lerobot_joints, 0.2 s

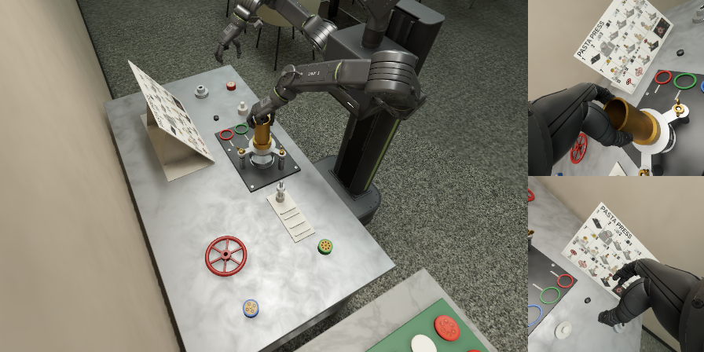R joints 147 76 -119 125 88 -79 48, 437 -299 292, 0 1 -100, 100 -1 0, 58, tips 12 4 105, 20 75 106, 5 75 106, -8 34 55, -18 33 50. L joints 137 18 -124 119 82 -45 81, 456 -15 206, 0 2 -100, -92 40 0, 48, tips 13 -8 105, 19 -70 105, 5 -68 105, -8 -36 47, -18 -35 43. Torso joints 590. Base. Camera 816 653 916, -29 -53 -80, -88 48 0
{"right_j1.pos": 147.0, "right_j2.pos": 76.4, "right_j3.pos": -119.1, "right_j4.pos": 125.3, "right_j5.pos": 88.0, "right_j6.pos": -79.5, "right_j7.pos": 48.5, "right_grip.pos": 72, "right_thumb_x.pos": 12.0, "right_thumb_y.pos": 3.9, "right_thumb_z.pos": 104.5, "right_index_x.pos": 20.4, "right_index_y.pos": 74.9, "right_index_z.pos": 105.6, "right_middle_x.pos": 4.9, "right_middle_y.pos": 74.6, "right_middle_z.pos": 105.5, "right_ring_x.pos": -8.4, "right_ring_y.pos": 34.3, "right_ring_z.pos": 55.2, "right_little_x.pos": -18.0, "right_little_y.pos": 32.6, "right_little_z.pos": 49.8, "left_j1.pos": 136.6, "left_j2.pos": 17.9, "left_j3.pos": -124.1, "left_j4.pos": 118.8, "left_j5.pos": 82.4, "left_j6.pos": -45.0, "left_j7.pos": 80.8, "left_grip.pos": 60, "left_thumb_x.pos": 13.1, "left_thumb_y.pos": -8.3, "left_thumb_z.pos": 104.6, "left_index_x.pos": 19.4, "left_index_y.pos": -70.2, "left_index_z.pos": 105.3, "left_middle_x.pos": 4.8, "left_middle_y.pos": -68.5, "left_middle_z.pos": 104.9, "left_ring_x.pos": -8.2, "left_ring_y.pos": -36.3, "left_ring_z.pos": 47.0, "left_little_x.pos": -18.1, "left_little_y.pos": -34.7, "left_little_z.pos": 42.9, "t1.pos": 590.5, "forward.pos": 0.0, "left.pos": 0.0, "turn_left.pos": 0.0}

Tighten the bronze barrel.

{"right_j1.pos": 147.0, "right_j2.pos": 76.4, "right_j3.pos": -119.1, "right_j4.pos": 125.4, "right_j5.pos": 88.0, "right_j6.pos": -79.5, "right_j7.pos": 48.5, "right_grip.pos": 73, "right_thumb_x.pos": 12.1, "right_thumb_y.pos": 3.8, "right_thumb_z.pos": 104.5, "right_index_x.pos": 20.3, "right_index_y.pos": 74.5, "right_index_z.pos": 105.6, "right_middle_x.pos": 4.9, "right_middle_y.pos": 74.5, "right_middle_z.pos": 105.5, "right_ring_x.pos": -8.4, "right_ring_y.pos": 34.3, "right_ring_z.pos": 55.3, "right_little_x.pos": -17.9, "right_little_y.pos": 32.5, "right_little_z.pos": 49.7, "left_j1.pos": 133.9, "left_j2.pos": 22.6, "left_j3.pos": -123.4, "left_j4.pos": 118.2, "left_j5.pos": 85.4, "left_j6.pos": -38.9, "left_j7.pos": 63.2, "left_grip.pos": 42, "left_thumb_x.pos": 12.5, "left_thumb_y.pos": -30.7, "left_thumb_z.pos": 101.4, "left_index_x.pos": 18.6, "left_index_y.pos": -59.6, "left_index_z.pos": 104.4, "left_middle_x.pos": 4.9, "left_middle_y.pos": -57.1, "left_middle_z.pos": 102.3, "left_ring_x.pos": -8.4, "left_ring_y.pos": -35.7, "left_ring_z.pos": 46.6, "left_little_x.pos": -17.8, "left_little_y.pos": -34.7, "left_little_z.pos": 42.9, "t1.pos": 590.3, "forward.pos": 0.0, "left.pos": 0.1, "turn_left.pos": 0.0}
